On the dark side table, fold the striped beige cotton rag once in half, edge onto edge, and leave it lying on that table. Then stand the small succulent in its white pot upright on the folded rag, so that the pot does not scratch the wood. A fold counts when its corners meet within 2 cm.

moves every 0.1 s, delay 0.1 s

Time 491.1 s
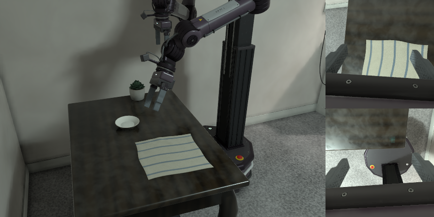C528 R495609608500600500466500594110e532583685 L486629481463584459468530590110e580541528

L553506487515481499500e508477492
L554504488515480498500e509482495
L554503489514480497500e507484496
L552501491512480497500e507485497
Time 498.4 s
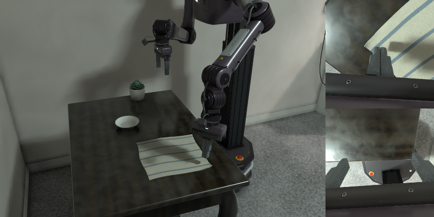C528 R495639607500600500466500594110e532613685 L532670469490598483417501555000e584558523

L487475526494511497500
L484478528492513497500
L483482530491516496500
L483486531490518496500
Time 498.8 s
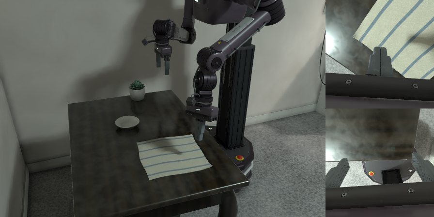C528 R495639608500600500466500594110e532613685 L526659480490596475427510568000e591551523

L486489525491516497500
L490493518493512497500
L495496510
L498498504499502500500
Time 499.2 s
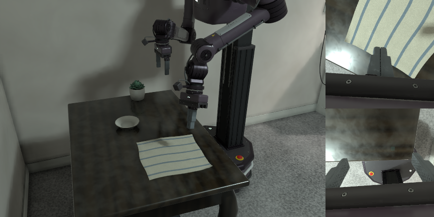C528 R495639608500600500466500594110e532613685 L520654490489593465446524581000e592550523

L500499501
hold
R501499502
hold
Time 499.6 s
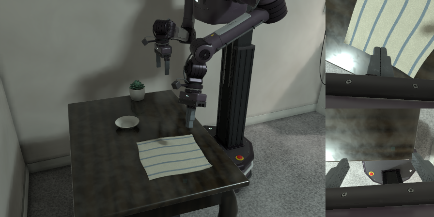C528 R495639607500600500466500594110e532613685 L519654491488593464447525581000e592550523

L503500498501498500540
L507503493503496501540
L513507486505492502540
L519510478507488503540
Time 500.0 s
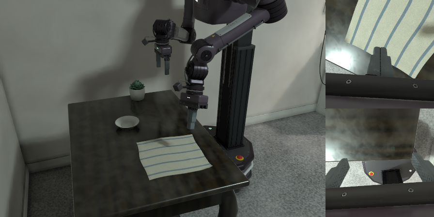C528 R495639608500600500466500594110e532613685 L521655489489594467443521580000e592550523

L523513473509485504540
L525514471509484504537
L525514472509484503500
L524512473509485504500e489507499
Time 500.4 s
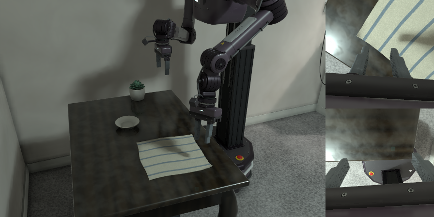C528 R495639608500600500466500594110e532613685 L531662476491597477426508566043e592551523

L520510478508487503500
L513506484505491502500
L509504492503495501500
hold
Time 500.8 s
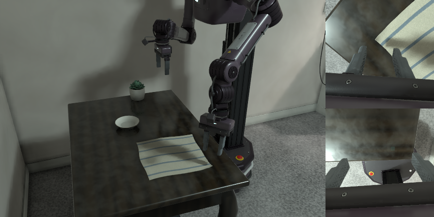C528 R495639608500600500466500594110e532613685 L538666467490599486415499553045e588554523

hold
L500498501499500500500
hold
hold
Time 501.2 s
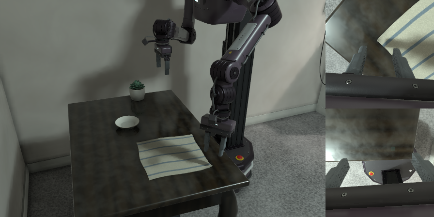C528 R495639608500600500466500594110e532613685 L539666467490598486415498552045e587555523

L498505498500500500483
L495513495
L492520494500499500500
L492522494
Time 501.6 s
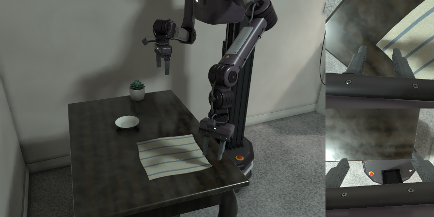C528 R495639608500600500466500594110e532613685 L537671465490599486415498552045e584558523

L496518497
L500513500
L501509501
L501506502499500500493
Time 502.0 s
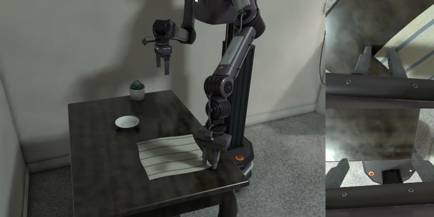C528 R495639608500600500466500594110e532613685 L535679463490599486414498551028e575566525

L499502502
L499502503500500500490
L498502504500500500490
L499502503500500499496
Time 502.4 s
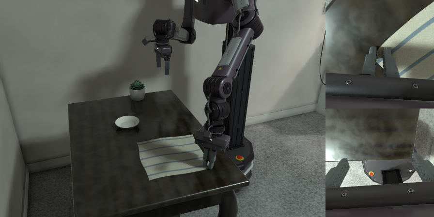C528 R495639608500600500466500594110e532613685 L534679463489598486414498551011e574567526

L498502504
L497502505
L497502505500500500495
L496502505
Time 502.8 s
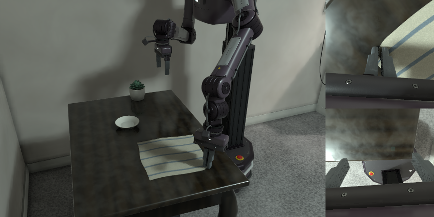C528 R495639608500600500466500594110e532613685 L533679464490598486414498551002e573567526

hold
hold
hold
L498494506499502500500
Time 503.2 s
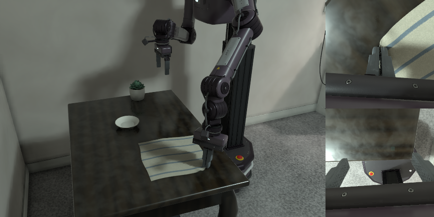C528 R495639608500600500466500594110e532613685 L533679464490598486414499551002e573567526

L497484509499503500500
L497474510498503499500
L496469513497505499500
L493469518496507498500
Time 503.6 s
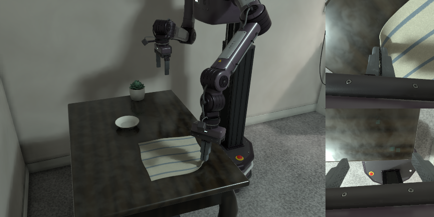C528 R495639608500600500466500594110e532613685 L531672468490598484417501555002e580561524

L490471523495509498500
R500500501 L487474527494511498500
L486478529493513497500
L485482530491516496500
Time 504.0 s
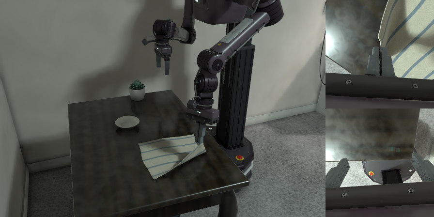C528 R495639608500600500466500594110e532613685 L526660478490597477426508567002e589553523

L484485530490518496500
L487489526491516496500
L490493519493512497500
L495497510
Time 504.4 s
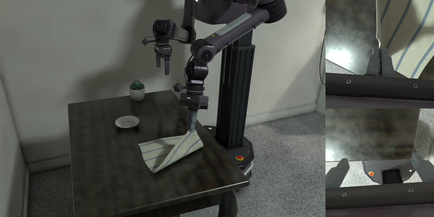C528 R495639608500600500466500594110e532613685 L520654489489593466445523580002e591550523

L499499503499502500500
hold
hold
hold
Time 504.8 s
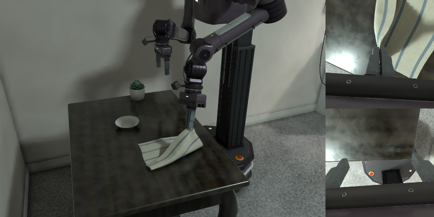C528 R495639608500600500466500594110e532613685 L519654490488593465448524582002e591550523

hold
hold
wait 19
L501501509497504499500
L501504517495509498500
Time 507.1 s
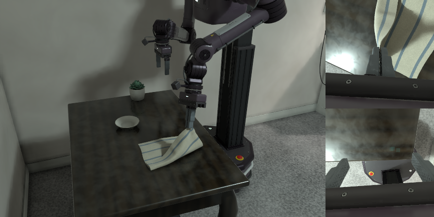C528 R495639608500600500466500594110e532613685 L519654491488593464448525582002e591550523

L503507524492515497500
L503509529491519497500
L504513531490520497500
L504516529489521497500
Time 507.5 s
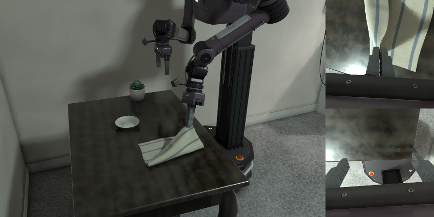C528 R495639608500600500466500594110e532613685 L520658502483589457470537588002e593550523

L503519527488522497500
L503520524489521497500e495507500
L503517518491517497500e494508500
L501512511493513498500
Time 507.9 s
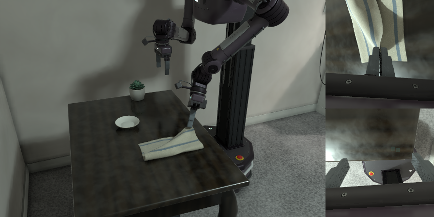C528 R495639608500600500466500594110e532613685 L521667513472582450501552585002e593553523

L502507506496508498500
hold
L500499501
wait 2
L502506505
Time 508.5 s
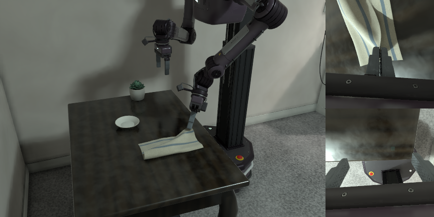C528 R495639608500600500466500594110e532614685 L521670514469580449510556582002e592555523

L503512510
L504514511
L504512510500500500512
L503507507
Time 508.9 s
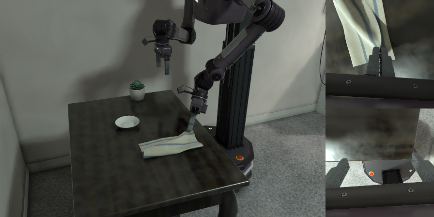C528 R495639608500600500466500594110e532614685 L522674517469580449510556582002e590558524

hold
hold
hold
L500499501
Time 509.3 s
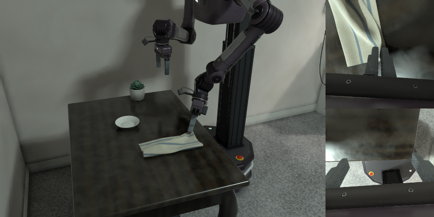C528 R495639608500600500466500594110e532614685 L523676519469580449510556582012e589560524

L501498502
L503493506
L505486510500500500514
L505478511
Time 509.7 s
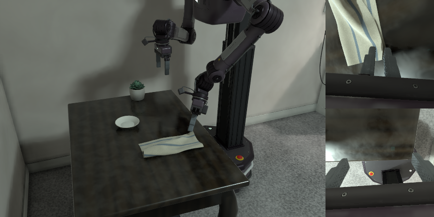C528 R495639608500600500466500594110e532614685 L523675520469580449510556582014e589559524

L503473509500499501500
L492475500503493502500
L481482490507486503500
L475490483509482504500
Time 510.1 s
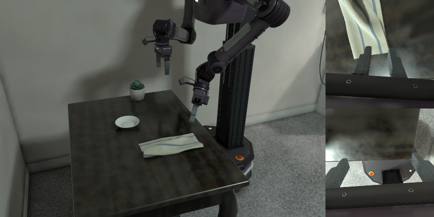C528 R495639608500600500466500594110e532614685 L523665523470581449505554584028e593554523

L473496482510481505500
L472498482510480505500
L472497482510480505500e474511501
L471497483510480505500e473510501
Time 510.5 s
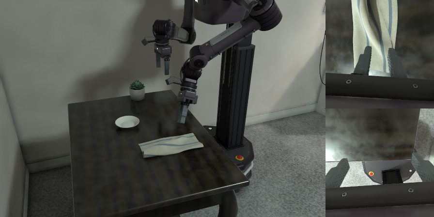C528 R495639608500600500466500594110e532614685 L511663514478586454477541588028e586557523

L471498483510480504500
L471498483510480504500
L471498482510480505500
L471498483509480505500
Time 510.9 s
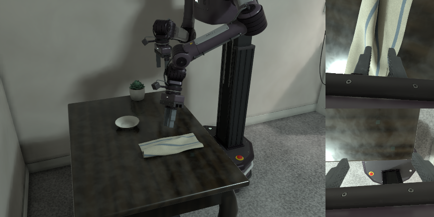C528 R495639608500600500466500594110e532613685 L498662506485591462448525582028e575562524

L471497483509480505500
L471497483510481505500
L471497484509482505500
L477498487507485504500
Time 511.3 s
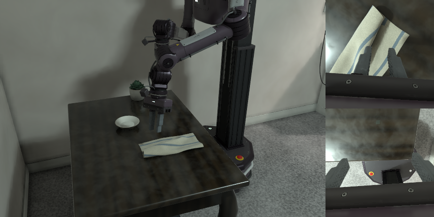C528 R495639608500600500466500594110e532613685 L485662498488596473424509564028e562567528

L483498491505488503500
L493498496503494502500
hold
L502498500
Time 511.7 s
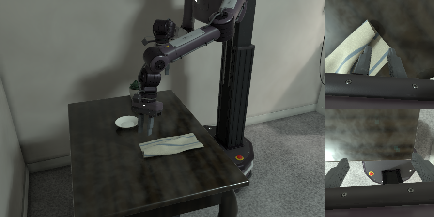C528 R495639608500600500466500594110e532614685 L476662493488597480414500550028e551568532

L501499501499500500500
L500499501
L501500502500499500503
L503505502499494500500
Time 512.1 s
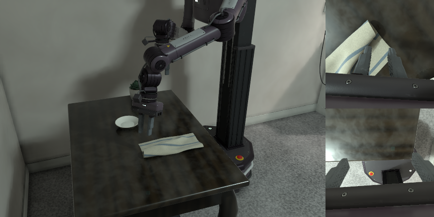C528 R495639608500600500466500594110e532614685 L477662493488597479414500550028e551568532

L506511502497488501500
L508517502496484502500
L507520502496484502500
L505521502498490501500e489508509
